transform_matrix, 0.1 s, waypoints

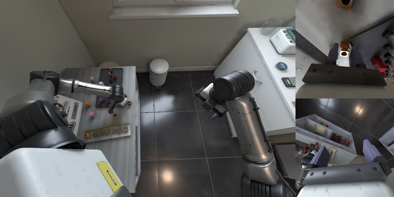R 493 18 382, 0 0 -100, 0 -100 0, 94. L 263 400 42, -1 0 -100, -19 98 0, 34. Base. Camera 198 45 857, 26 30 -92, 76 -65 0
right matrix: 1.000 0.000 0.000 0.493 0.000 -1.000 0.000 0.018 0.000 0.000 -1.000 0.382; gripper: 0.094
left matrix: -0.981 -0.192 -0.008 0.263 -0.192 0.981 -0.003 0.400 0.008 -0.001 -1.000 0.042; gripper: 0.034
base: 0.000 0.000 0.000

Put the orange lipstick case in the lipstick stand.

left matrix: -0.983 -0.183 0.000 0.264 -0.183 0.983 0.005 0.401 -0.001 0.005 -1.000 0.026
